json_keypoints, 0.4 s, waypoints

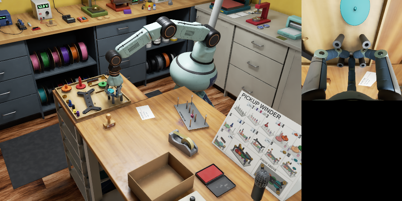R -364 -596 837, 0 0 -100, 84 54 0, 10, tips 0 -15 132, 11 6 132, -10 6 133. Base. Camera 546 -1802 1824, -40 72 -56, 87 49 1
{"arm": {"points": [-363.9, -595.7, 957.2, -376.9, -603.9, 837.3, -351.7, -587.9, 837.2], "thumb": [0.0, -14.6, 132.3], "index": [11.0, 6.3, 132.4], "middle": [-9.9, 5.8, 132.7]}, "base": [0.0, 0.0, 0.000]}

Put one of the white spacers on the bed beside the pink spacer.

{"arm": {"points": [-358.5, -593.9, 995.9, -367.3, -599.4, 875.9, -350.4, -588.7, 875.8], "thumb": [0.0, -11.6, 130.3], "index": [7.9, 3.5, 130.2], "middle": [-7.2, 3.8, 131.0]}}
